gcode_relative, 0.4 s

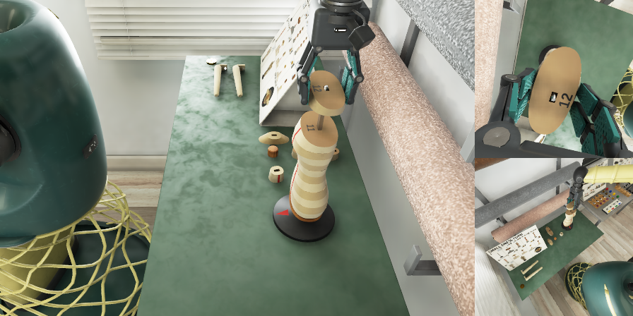R 699 0 338, 1 0 -100, -97 -23 -1, 63. Base. Camera 678 -607 698, -16 73 -66, 98 22 1

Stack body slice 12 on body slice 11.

G91 G1 X-0.3 Y-0.3 Z-4.8 A0.0 B0.0 C0.0 S50.9
